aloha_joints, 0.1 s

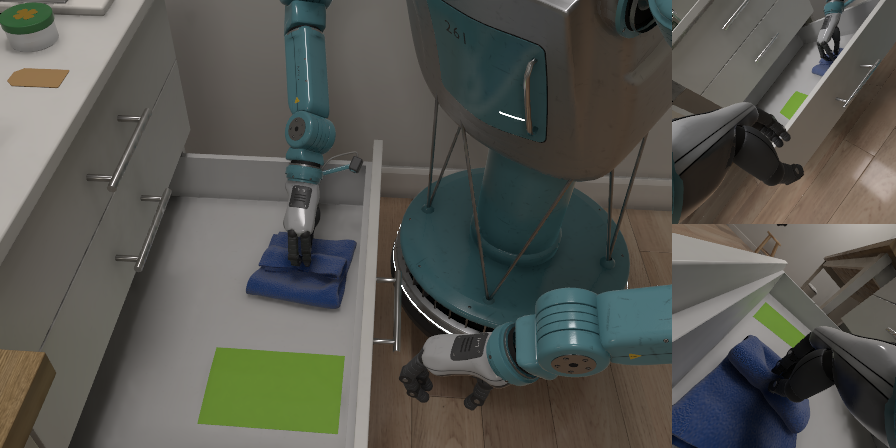R joints 16 45 -53 100 -28 -16 58, 391 -173 339, 13 11 -98, 79 59 17, 3, tips 15 31 125, 22 49 125, 5 50 126. L joints 68 70 -81 117 66 -30 -14, 478 233 495, 0 0 -100, -49 87 0, 41, tips 15 -19 124, 21 -74 125, 4 -75 125. Torso joints 22. Camera 861 479 1227, -45 -54 -71, -76 65 -1
[1.192, 1.215, -1.410, 2.033, 1.160, -0.517, -0.251, 0.42, 0.015, -0.019, 0.124, 0.021, -0.074, 0.125, 0.004, -0.075, 0.125, 0.279, 0.794, -0.928, 1.748, -0.494, -0.288, 1.008, 0.03, 0.015, 0.031, 0.125, 0.022, 0.049, 0.125, 0.005, 0.050, 0.126, 0.022]

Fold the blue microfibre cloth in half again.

[1.191, 1.215, -1.410, 2.033, 1.160, -0.517, -0.251, 0.43, 0.015, -0.019, 0.124, 0.021, -0.074, 0.125, 0.005, -0.075, 0.125, 0.275, 0.794, -0.925, 1.748, -0.497, -0.287, 1.008, 0.00, 0.018, 0.061, 0.113, 0.018, 0.030, 0.115, 0.005, 0.041, 0.120, 0.022]
